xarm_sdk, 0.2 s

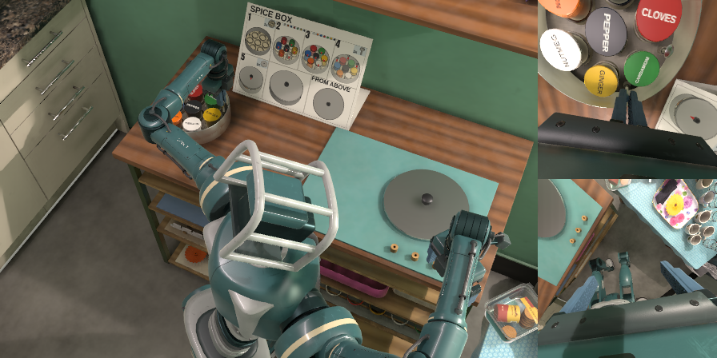R 351 -225 1132, 0 0 -100, 0 -100 0, 110. L 196 701 877, 0 0 -100, 83 57 0, 6. Base. Camera -203 -618 2348, 22 54 -81, 90 -43 -4
right.set_servo_cartesian([350.7, -225.3, 1131.9, 180.0, 0.0, -0.1])
right.set_gripper_position(850)
left.set_servo_cartesian([196.1, 700.8, 876.7, 179.9, 0.2, 124.4])
left.set_gripper_position(43)
base.move(0.0, 0.0, 0.0)

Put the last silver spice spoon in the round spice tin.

left.set_servo_cartesian([197.0, 700.3, 874.7, 179.9, 0.2, 124.4])
left.set_gripper_position(4)
